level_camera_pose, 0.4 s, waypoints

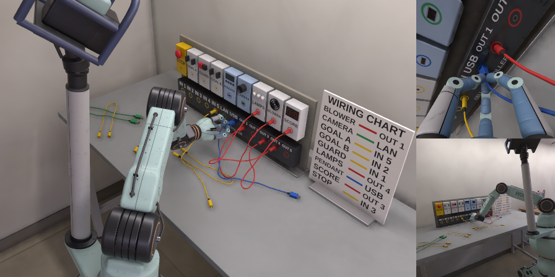R 62 968 1420, 75 23 62, -17 97 -15, 1, tips 0 -8 145, 9 5 145, -7 4 145. Base. Camera 1044, 0 59 81, 100 1 0
R516742605575523562483597485001t500500500i500500500m500500500 B500500500

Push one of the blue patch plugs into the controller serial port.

R517742606575523562483597486011t500516490i477487484m521487484
